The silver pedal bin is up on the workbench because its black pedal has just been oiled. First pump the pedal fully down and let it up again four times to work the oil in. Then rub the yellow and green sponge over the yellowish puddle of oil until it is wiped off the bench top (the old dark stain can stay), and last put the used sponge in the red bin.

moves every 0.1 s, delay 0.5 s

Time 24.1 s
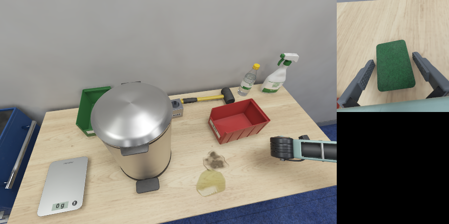C553 R648685337566566535547500412080e678596276

R500500500500500500460
R500500500500500500460
hold
R500499500501500500468
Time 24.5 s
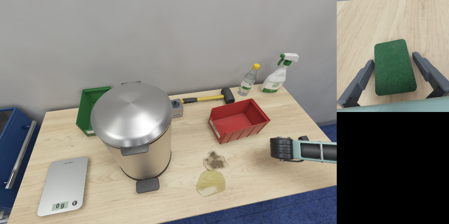C553 R649686337566566535547500412080e678597276

hold
R500499499500500500500
hold
hold
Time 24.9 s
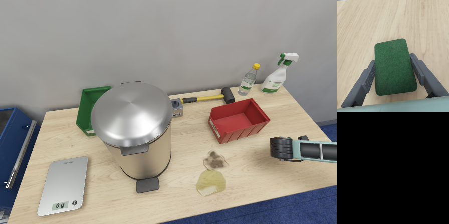C553 R649686337566566535547500412044e678597276

R500500500500500500496
R498499500
R492493498500496500500
R484486496500491500500
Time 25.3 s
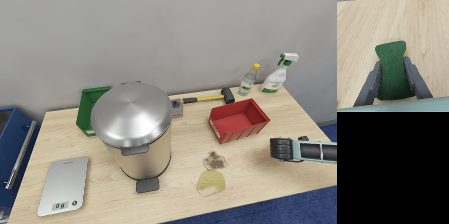C553 R649686337566566535547500412034e678597276

R474481493500486500490
R465480491500483500490
R457485489500480500506
R453489487500479500500e489490505
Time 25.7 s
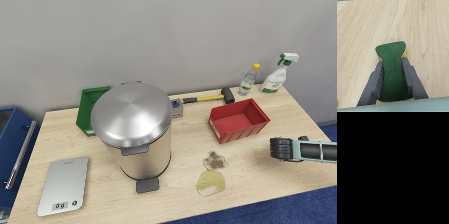C553 R648686337565566536548500412033e678596276

R451495486500479500500e488495505
R450498486500479500500
R450501485500479500500
R449502485500479500500
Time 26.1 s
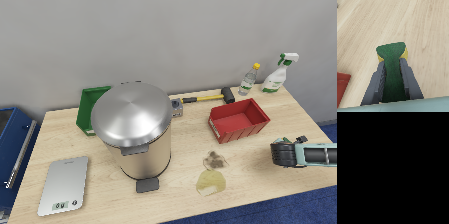C553 R636679334557566549565500424026e677589277

R449502484500478500497
R449501484500478500500
R449500484500478500500
R449500484500479500500
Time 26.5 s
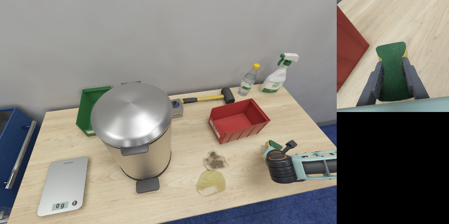C553 R617678329541566562583500445034e671588279

R449501484500479500500e480502504
R449502483500479501500e480501504
R449504482500481501500e477504504
R449510481500484500500e470510504
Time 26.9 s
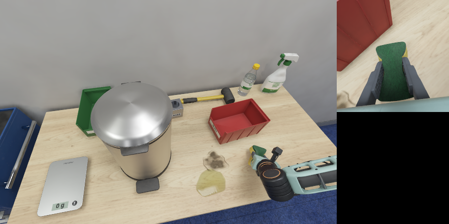C553 R598679322523566571595500470034e663586282

R454515484500490500500
R462521486
R474523489
R483518493
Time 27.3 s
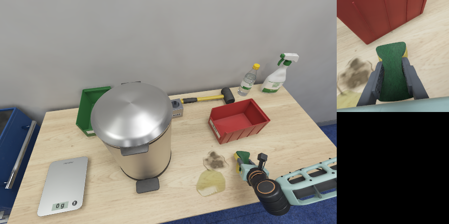C553 R579680316503566575600500496033e654587283

R492510497
hold
hold
hold
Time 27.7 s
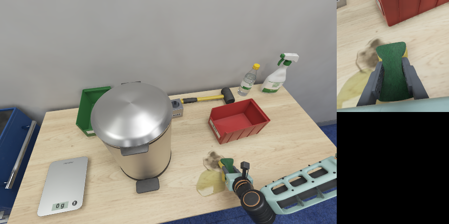C553 R564687311496566575600500505033e642594284

hold
R484503505
R467503510
R449502510
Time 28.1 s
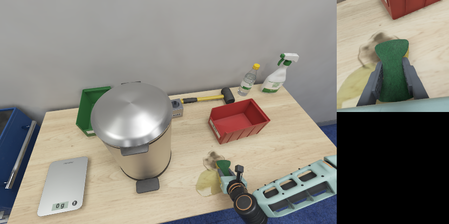C553 R563688310497566575600499505033e640596284

R441502504
R440502493
R444502484
R456502476
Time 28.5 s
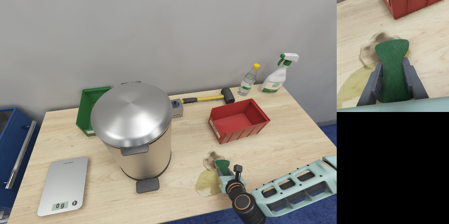C553 R558689312497566575600500505033e636597283

R470502470
R491502467
R509502467
R530503472
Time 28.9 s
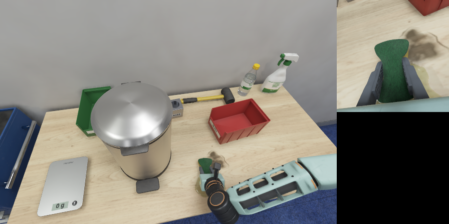C553 R537689311497566575600499504033e618600281

R546502479
R557502489e546497510
R563502498
R560503509
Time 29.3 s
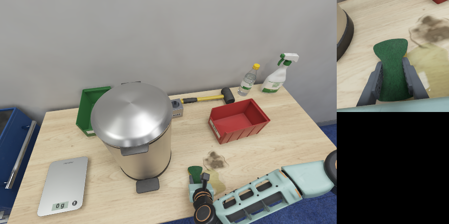C553 R531689300496566575600500505033e612602279

R553502517
R537502524
R521502528
R500502529
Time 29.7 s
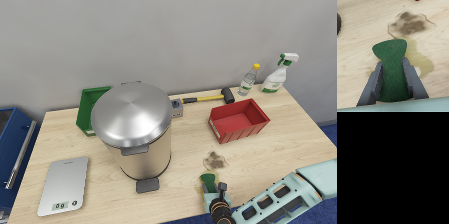C553 R549689295495566575600501506033e626600282

R481502527
R462502521
R449502513
R441502502
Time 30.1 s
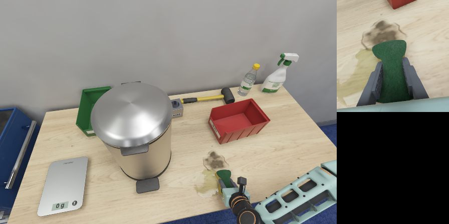C553 R563689302495566575600501506033e639596283

R440502492
R446502482
R457502475
R475502469
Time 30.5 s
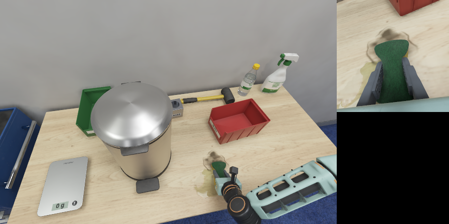C553 R552689310497566575600500505033e630597283

R493502467
R514502468
R532502473
R549502481
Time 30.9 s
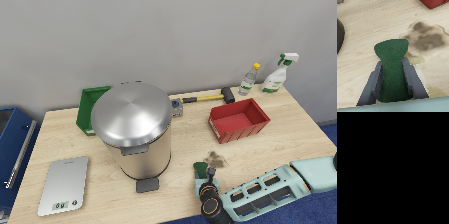C553 R533689305497566575600499505033e613601279

R559502490
R563502501e552492510
R560503510e552490508
R549503519e545491505
